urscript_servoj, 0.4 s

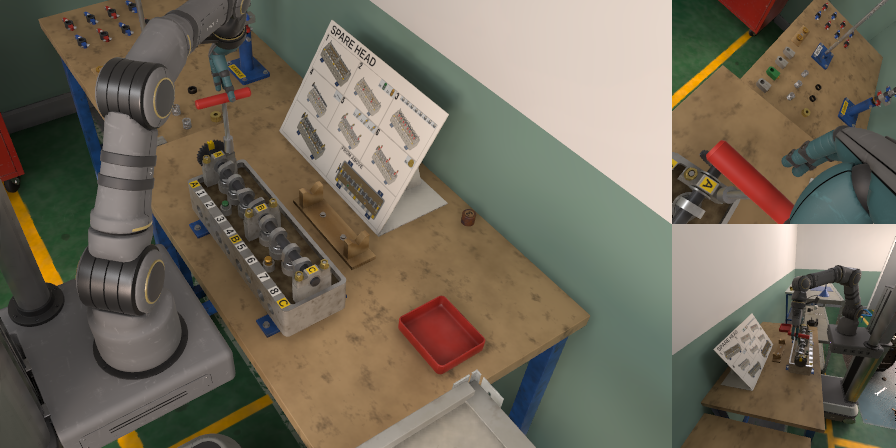R joints -45 26 -6 72 15 69 -43, 399 341 302, -6 -33 -94, 17 93 -34, 81, tips 13 -9 104, 17 86 105, 3 87 105. Torso joints 586. Base. Camera -53 -719 1101, 39 58 -72, 84 -54 2
servoj([-0.7883, 0.4625, -0.1047, 1.2548, 0.2591, 1.2029, -0.7591])
rq_move(0)
set_thumb([0.013, -0.009, 0.104])
set_index([0.017, 0.086, 0.105])
set_middle([0.003, 0.087, 0.105])
set_torso([0.586])
set_base([0.000, 0.000, 0.0000])

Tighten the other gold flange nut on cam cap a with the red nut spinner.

servoj([-0.6699, 0.3756, -0.1058, 1.3798, 0.2870, 1.2066, -0.9546])
set_index([0.017, 0.088, 0.105])
set_middle([0.003, 0.088, 0.106])
